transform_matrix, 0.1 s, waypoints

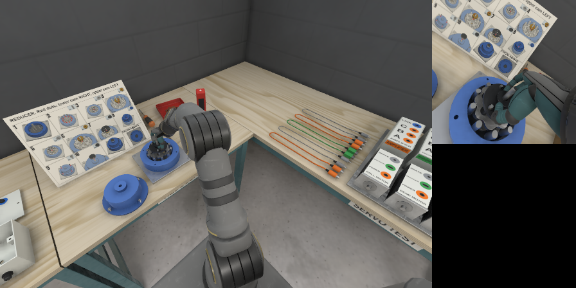R 590 -85 84, 1 24 -97, 100 -4 1, 16, tips 14 19 91, 14 58 92, 5 37 53. Base. Camera 1 105 669, 52 -47 -71, -67 -75 0
matrix: 0.033 0.999 0.014 0.590 0.969 -0.035 0.244 -0.085 0.244 0.005 -0.970 0.084; gripper: 0.016; thumb: 0.014 0.019 0.091; index: 0.014 0.058 0.092; middle: 0.005 0.037 0.053
base: 0.000 0.000 0.000

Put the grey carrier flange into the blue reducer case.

matrix: 0.036 0.999 0.007 0.590 0.968 -0.036 0.250 -0.086 0.250 -0.002 -0.968 0.083; gripper: 0.021; thumb: 0.014 0.016 0.091; index: 0.015 0.062 0.092
base: -0.001 0.000 0.000
